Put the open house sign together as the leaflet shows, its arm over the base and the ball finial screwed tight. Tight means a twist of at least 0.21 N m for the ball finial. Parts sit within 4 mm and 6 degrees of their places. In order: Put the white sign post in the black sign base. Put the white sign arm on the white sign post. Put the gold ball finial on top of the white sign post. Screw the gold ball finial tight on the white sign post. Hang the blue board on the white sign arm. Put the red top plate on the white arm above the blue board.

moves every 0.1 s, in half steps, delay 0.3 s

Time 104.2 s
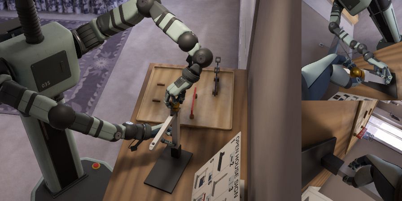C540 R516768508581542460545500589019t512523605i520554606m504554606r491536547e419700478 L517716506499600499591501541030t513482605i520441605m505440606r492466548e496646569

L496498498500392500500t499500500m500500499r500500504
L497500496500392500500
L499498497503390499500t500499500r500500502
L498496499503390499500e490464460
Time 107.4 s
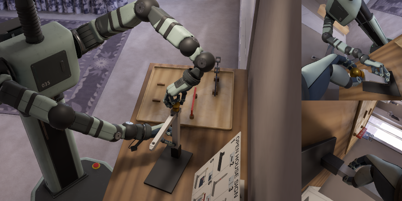C540 R516768508582542460545499589019t512523605i520554606m505554606r491536547e419700478 L517716506499600499598501521028t515482605i521443606m505441605r492466549e493646559

L496496500503388499500i499493500r500500504
Rt502515496i498489496 L498498499501390498500t499502500i499497500r500500504
L496498498501388498500t499500500m501500500r500500503
R496498498 L496498498500388500500r500500502e493500523
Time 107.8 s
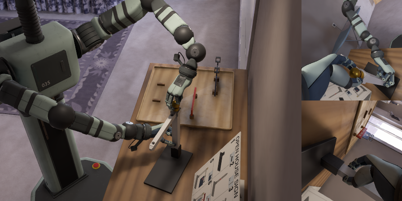C540 R516768508581541459545500589019t512523605i520554606m505554606r491536547e419700478 L517716506499600500558501581035t514485605i521438606m505436605r492466550e497649583

L496498498500388500500
L498498499503388499500
L499496497503388499500
L499498497501392498500e475446389
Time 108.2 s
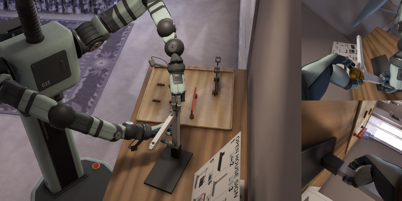C540 R516768508581542460545500589019t513523605i520554606m505554606r491536547e419700478 L516716506499600500489500599039t513487605i520435606m505435605r492466554e496651595

L497498496501402498500t500496500i500504500m500503500
L496498498500422500500t500495500i500506500m500505500
L496498500500446500500t500495500i500506500m500505500
L497498501500474500500t500495500i500506500m500505500e487490463
